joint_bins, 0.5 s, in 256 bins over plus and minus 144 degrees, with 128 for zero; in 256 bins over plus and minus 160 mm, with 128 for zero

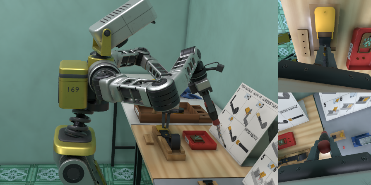R joints 105 63 -82 123 -95 93 -116, 431 -245 1096, 44 -3 -90, -8 -100 -1, 28. L joints 89 46 -105 119 -98 77 150, 368 161 875, 0 0 -100, 97 -23 0, 8. Torso joints 409. Base. Camera -74 -1634 1528, 16 95 -26, 99 -15 6

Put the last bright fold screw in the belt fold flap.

128 128 128 128 128 128 128 42 126 127 127 127 126 126 129 18 128 128 128 128
